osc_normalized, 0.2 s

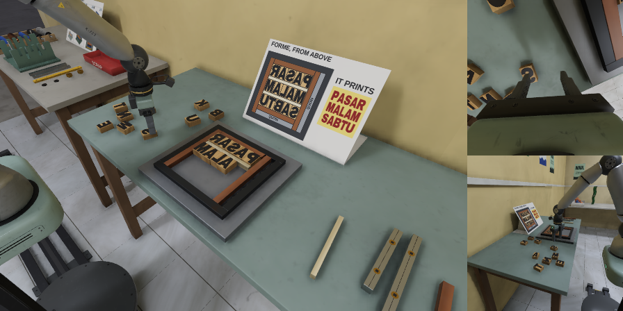R 479 -20 75, 0 0 -100, -48 -88 0, 62. Base. Camera 113 -730 587, 55 51 -66, 67 -74 -1

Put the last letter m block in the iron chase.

[-0.062, 0.305, 0.004, -0.007, -0.004, 0.295, -0.12, 0.000, 0.000, 0.000]
